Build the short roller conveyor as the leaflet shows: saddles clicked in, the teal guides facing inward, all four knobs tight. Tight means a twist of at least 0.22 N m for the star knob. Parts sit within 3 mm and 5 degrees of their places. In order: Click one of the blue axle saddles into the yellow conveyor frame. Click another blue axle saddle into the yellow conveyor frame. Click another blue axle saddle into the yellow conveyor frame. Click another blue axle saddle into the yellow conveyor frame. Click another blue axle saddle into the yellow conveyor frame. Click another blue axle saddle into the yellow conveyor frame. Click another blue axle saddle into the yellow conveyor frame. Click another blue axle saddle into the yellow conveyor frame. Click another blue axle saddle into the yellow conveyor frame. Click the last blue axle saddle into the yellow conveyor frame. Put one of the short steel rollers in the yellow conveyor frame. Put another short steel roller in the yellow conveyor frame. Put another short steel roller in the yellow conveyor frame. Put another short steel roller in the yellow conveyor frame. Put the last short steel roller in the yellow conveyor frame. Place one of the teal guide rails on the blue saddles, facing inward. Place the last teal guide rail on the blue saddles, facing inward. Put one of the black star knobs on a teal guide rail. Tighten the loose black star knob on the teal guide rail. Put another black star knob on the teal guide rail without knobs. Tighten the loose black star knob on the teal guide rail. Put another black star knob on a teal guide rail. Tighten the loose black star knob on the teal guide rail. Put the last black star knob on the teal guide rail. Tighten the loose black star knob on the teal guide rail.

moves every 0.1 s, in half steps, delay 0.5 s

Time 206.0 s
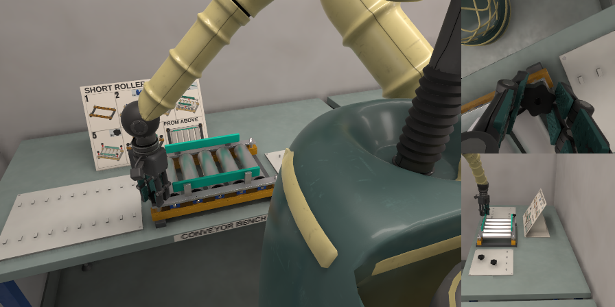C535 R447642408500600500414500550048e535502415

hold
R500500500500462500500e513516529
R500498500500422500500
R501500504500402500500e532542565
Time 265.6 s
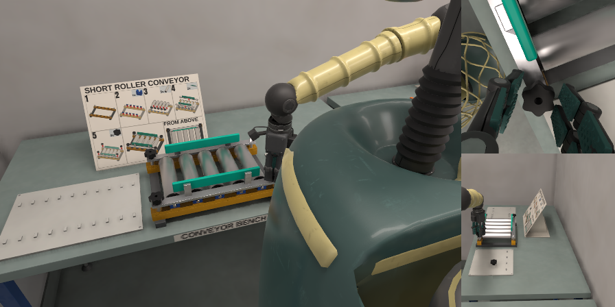C535 R533643432500600500526500597042e643548459

R500498500500594500500e497486497
R500498500500602500500
R500498500500604500500e497486497
R500498500500602500500e497490497
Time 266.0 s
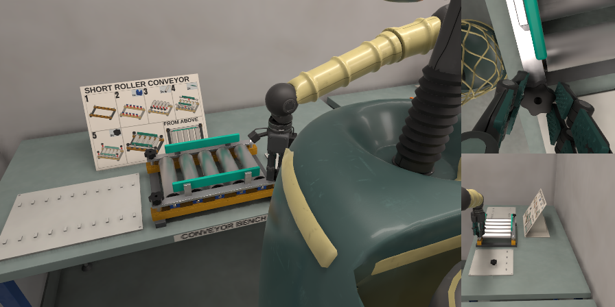C535 R532643432500600500526500596036e644548459

R500498500500602500500
R500498500500602500500e496484495
R499498498500604500500e496488495
R499498498500604500500
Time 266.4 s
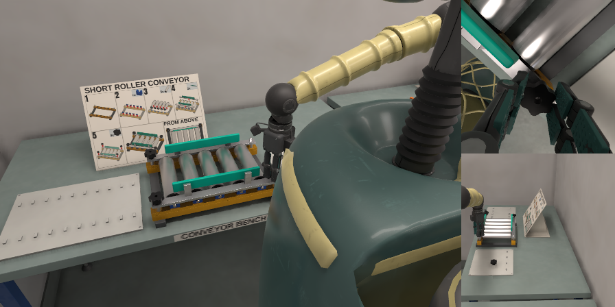C535 R533643432500600500583500556036e643545458

R499498498500602500500e492480495
R499498498500602500500e497488497
R499498498500604500500
R497498499500604500500e492482495
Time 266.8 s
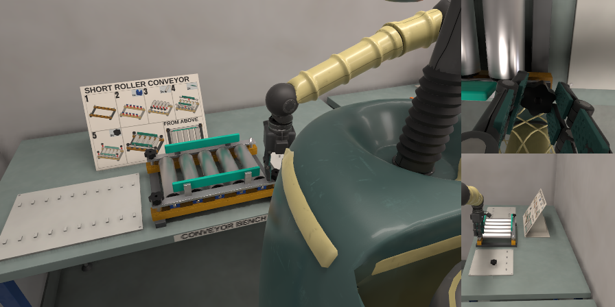C535 R533643432500600500598500483036e642542458

R497498499500602500500
R497498499500602500500e492482495
R497498499500604500500e492484496
R497498499500604500500
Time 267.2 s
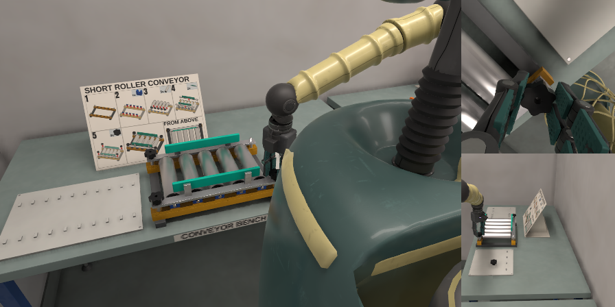C535 R533643432500600500558500419036e640538456

R497498499500602500500e489478493
R498498501500602500500e494482494
R498498501500604500500
R498498501500602500500e488476491
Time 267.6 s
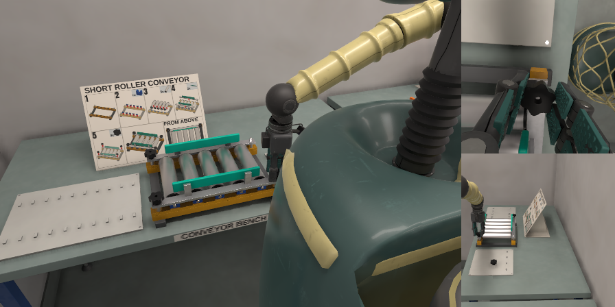C535 R533643432500600500484500401036e639534455

R498498501500598500500e493482492
R498498501500592500500
R498498501500582500500e491480493
R498498501500570500500
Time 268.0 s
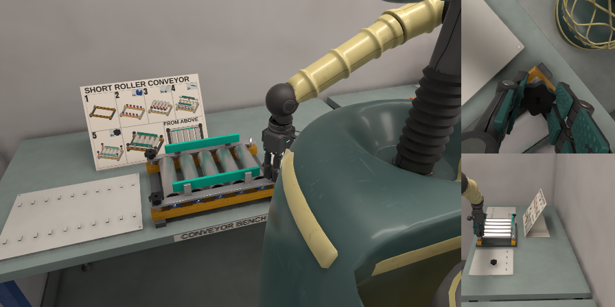C535 R533643432500600500420500441036e636529454

R498498501500556500500e494486494
R498498501500542500500
R498498501500524500500
hold
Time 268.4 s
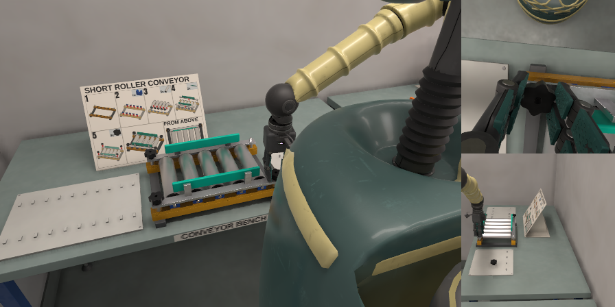C535 R532643432500600500400500508036e634524452

R498498501500506500500
hold
hold
R498498501500504500514
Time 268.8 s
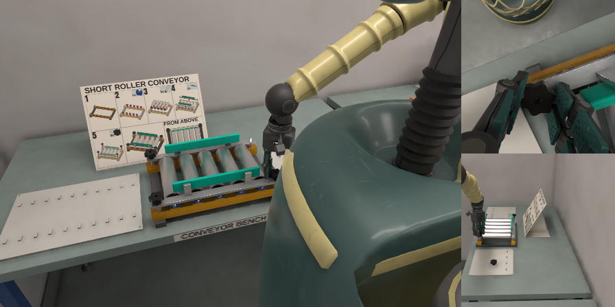C535 R532643432500600500409500542036e633522451

R498498501500504500512
hold
R500500500
R500494500
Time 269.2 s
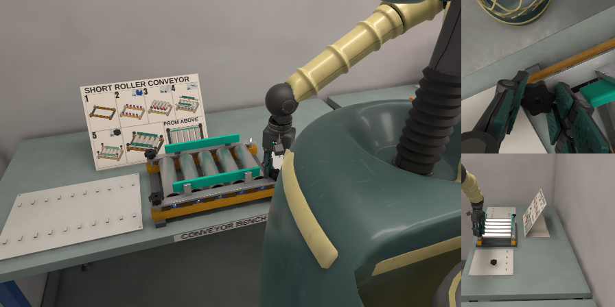C535 R532643432500600500410500543036e633522451

R500472500500498500500e514492491
R500446500500496500500e525482482
R504418499500490500500e538472469
R513400506500480500500e554474461
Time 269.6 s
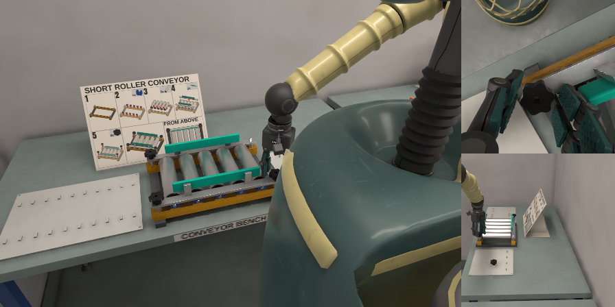C535 R532643432500600500411500545048e633522451

R537404527500460500500e584498463
R563424550500438500500e605526468
R580456562499426498500e609550473
R586482567499422498500e602562476
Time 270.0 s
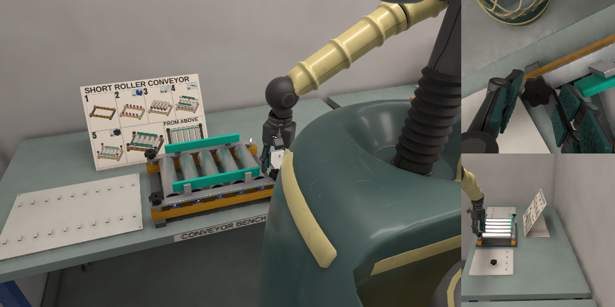C535 R532634432500600500410500543048e638518447

R581494566499420498500e592564477
R577496566501418497500e582560479
R576498564501418497500e570556477
R577502561501420497500e567554474
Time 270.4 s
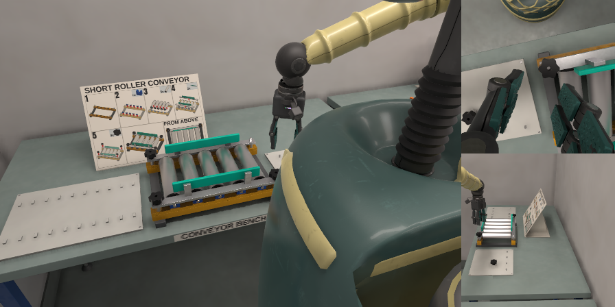C535 R542616440499600500400499509048e660522440

R579504561502420499500e562554471
R575520560502418499500e553554476
R570546558501418497500e543556484
R561570552501418497500e533558490
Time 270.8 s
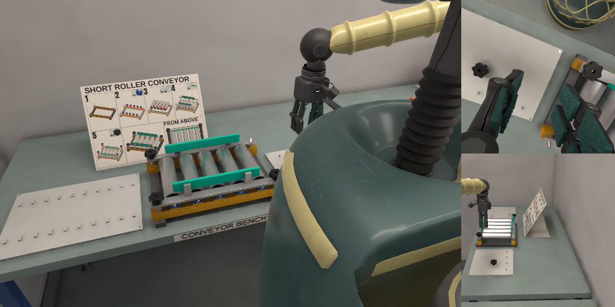C535 R559614454499600500413499451048e678536435

R547596541501418497500e523554498
R533614526501424497500e513550506
R517616513502440499500e502546512
R508604504502458499500
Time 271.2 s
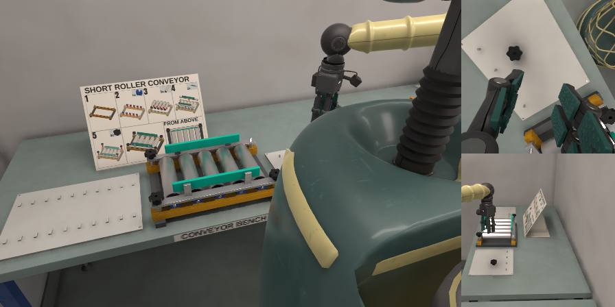C535 R575616468499600500456500410048e690548430

R504578499502478499500
R501550497
R499524498
hold
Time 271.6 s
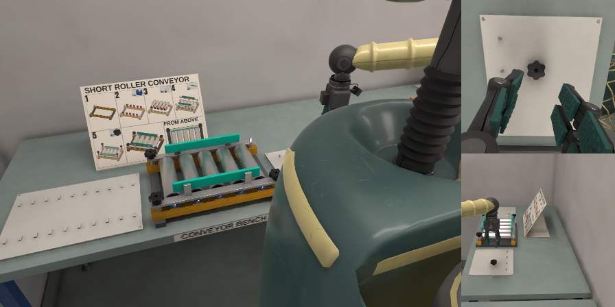C535 R584637476500600500512500401048e693558431

hold
R498510501500498500500
R498520501
R498526501
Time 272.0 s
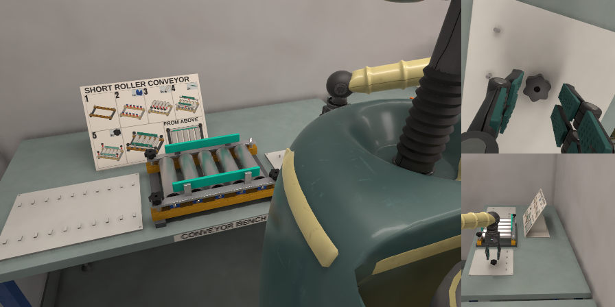C535 R585652476500600500526500403048e692562433

R498524501
R498518501
R497510499500500500460e503512501
R499504498500500500460e504510499
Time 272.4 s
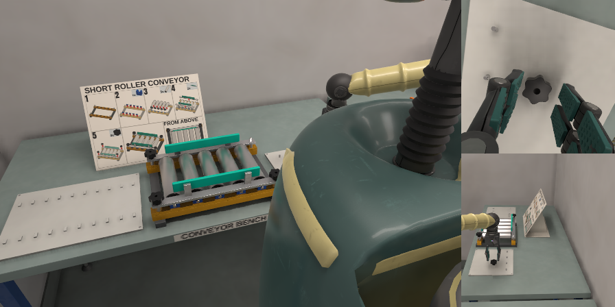C535 R585654476500600500527500404048e692562433

R500502500500500500460
R500500500500500500490
R497496499500500500490
R499476498500498500490
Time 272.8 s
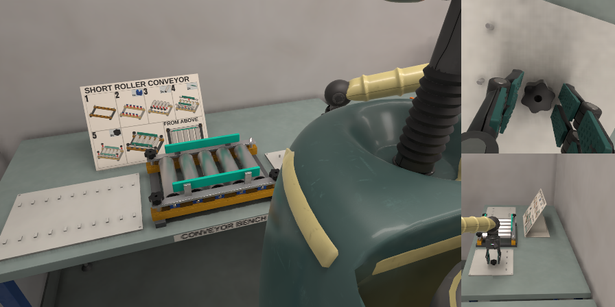C535 R585659476500600500527500404048e691564434

R498450501500492500500
R486422503500472500500
R470406506500448500500e485468505
R438410512500426500500e457460528
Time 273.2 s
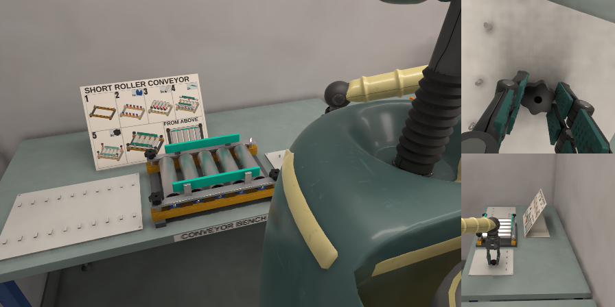C535 R585659476500600500527500404036e691564434

R409430518499410498500e428460554
R391458522499402498500
R385480523500398500500
R384490521501396502500e402486563
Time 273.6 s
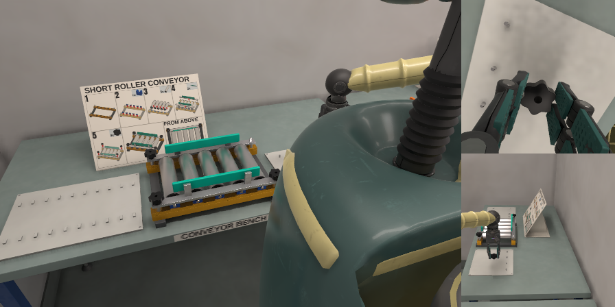C535 R582643477500600501546501411036e691559433

R382496519501398502500e399500562
R376502522501400502500e396506559
R375506524501404502500e390506555
R383510523501420502500e394510547
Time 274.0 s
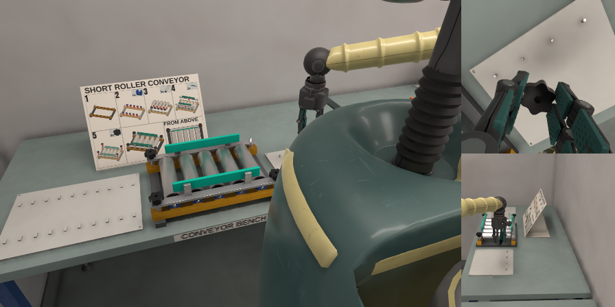C535 R560633481501600500593499464036e672550446

R397514520501438502500e407516538
R426522514501462502500
R458524509501484502500
R484514504
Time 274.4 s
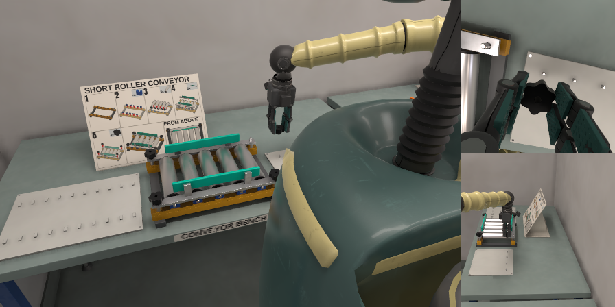C535 R534633485501600500593499538036e648550458

R496504501
hold
hold
R501502497
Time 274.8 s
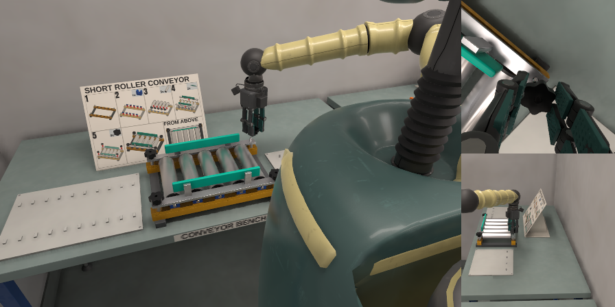C535 R517637488501600499576500565036e632553464

R503504497502500499500
R501508497
R500510500
R501510502
hold
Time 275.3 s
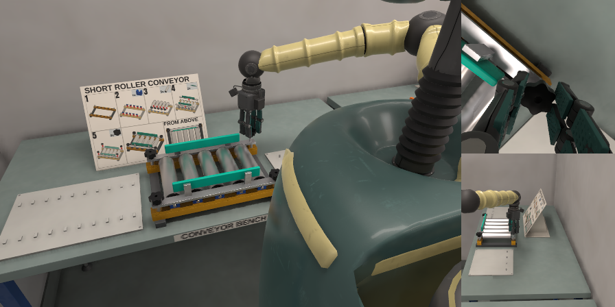C535 R517638488500600500576500565036e632554464

hold
hold
R502504499
R500508500
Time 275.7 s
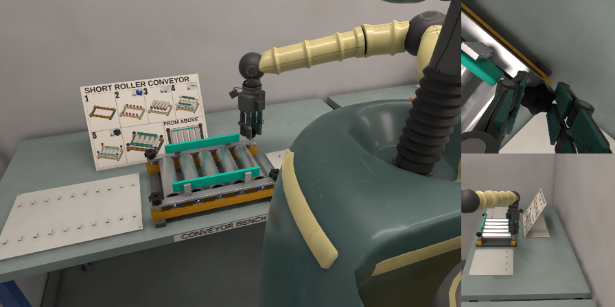C535 R517639488500600500576500565036e632554464

R500510500
R500508500500506500500
R502504499500540500500e502500499
R502504499500576500500
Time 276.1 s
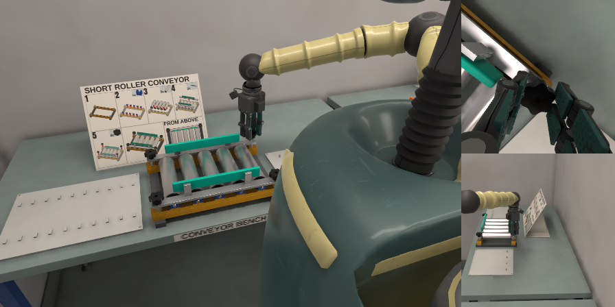C535 R517640488500600500576500565036e632554464

R502504499500596500500e495486498
R502504499500602500500e495486498
R503504501500604500500e497486497
R501504502500606500500
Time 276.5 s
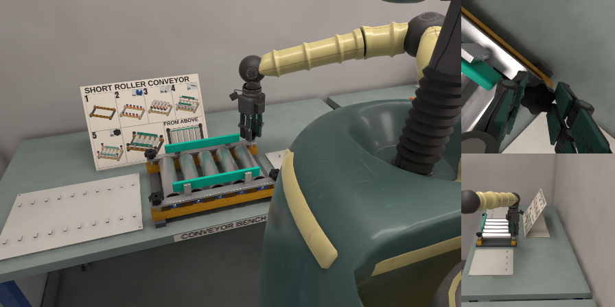C535 R517641487500600500584500555036e632554465

R503504501500606500500e494480496
R503504501500606500500e496482495
R503504501500604500500
R503504501500604500500e492478495
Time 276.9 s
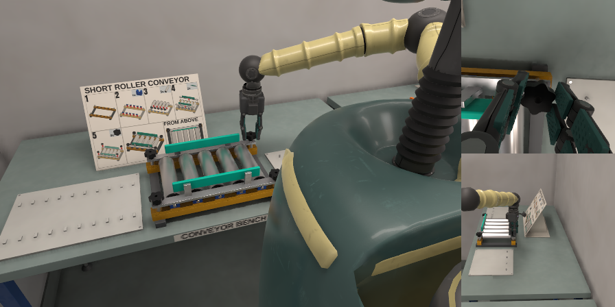C535 R517641487500600500599500484036e630551464

R503504501500606500500e494482496
R503504501500606500500
R503504501500604500500e489474493
R503502501500604500500e489476493
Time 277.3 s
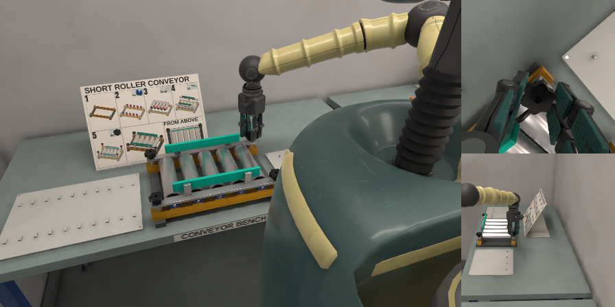C535 R517641487500600500559500419036e629546463

R503502501500606500500e488474491
R503502501500606500500e486470490
R503502501500606500500e486470490
R503500501500606500500
